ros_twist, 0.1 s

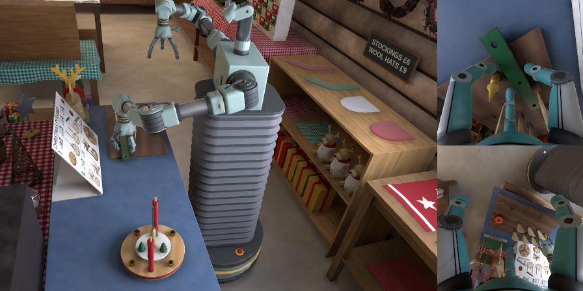R 335 -391 339, 0 0 -100, 0 100 0, 142, tips 0 -82 147, 71 41 147, -71 41 147. L 523 15 33, -1 0 -100, 99 13 0, 56, tips 0 36 147, 31 -18 147, -32 -18 146. Base. Camera 424 1394 1066, -20 -78 -59, -98 17 10

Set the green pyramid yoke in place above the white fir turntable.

right_twist: {linear: {x: 0.000, y: 0.000, z: 0.000}, angular: {x: 0.00, y: 0.00, z: 0.00}}
right_gripper: {position: 0.142}
right_thumb: {thumb_x: 0.000, thumb_y: 0.000, thumb_z: 0.000}
right_index: {index_x: 0.000, index_y: 0.000, index_z: 0.000}
right_middle: {middle_x: 0.000, middle_y: 0.000, middle_z: 0.000}
left_twist: {linear: {x: 0.000, y: 0.000, z: 0.000}, angular: {x: 0.00, y: 0.00, z: 0.00}}
left_gripper: {position: 0.057}
left_thumb: {thumb_x: 0.000, thumb_y: 0.000, thumb_z: 0.000}
left_index: {index_x: 0.000, index_y: 0.000, index_z: 0.000}
left_middle: {middle_x: 0.000, middle_y: 0.000, middle_z: 0.000}
cmd_vel: {linear: {x: 0.000, y: 0.000}, angular: {z: 0.00}}
